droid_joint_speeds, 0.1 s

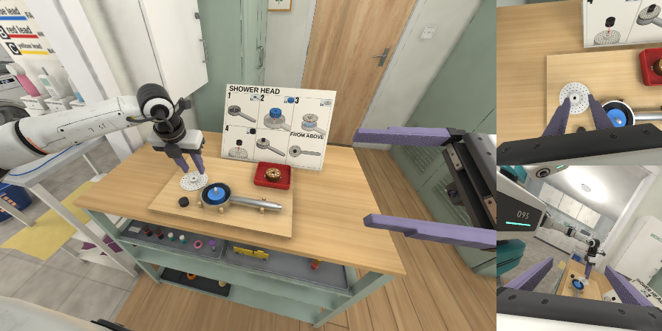R joints 31 36 -4 115 -57 78 -60, 380 -88 296, -7 100 -7, 94 9 34, 128. L joints 84 62 -79 107 -105 86 53, 515 325 85, 29 5 -96, 17 -99 0, 44. Torso joints 306. Camera 151 25 464, 73 22 -64, 29 -96 0

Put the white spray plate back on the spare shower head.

[0.00, 0.00, 0.00, 0.00, 0.00, 0.00, 0.00, 0.00, -0.11, -0.03, -0.05, -0.12, -0.10, -0.09, 0.02, 0.65, 0.000]
